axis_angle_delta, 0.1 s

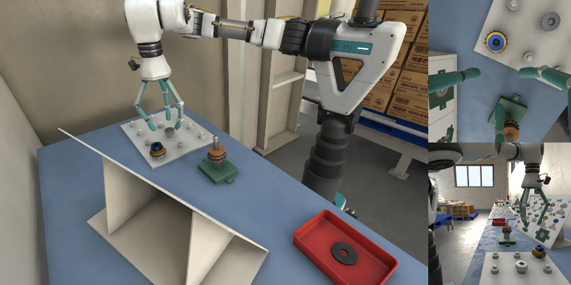R 572 -320 149, 0 1 -100, -97 25 1, 66, tips 0 -39 200, 34 20 199, -34 20 199. Base. Camera 886 230 490, -56 -60 -57, -71 71 -6

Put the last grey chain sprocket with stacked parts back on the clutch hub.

position: 2.0 -4.6 -4.7; rotation: -0.78 -0.62 -0.09 0.5; gripper: 6.6; thumb: 0.0 0.0 0.0; index: 0.0 0.0 0.0; middle: 0.0 0.0 0.0
base: 0.0 0.0 0.0
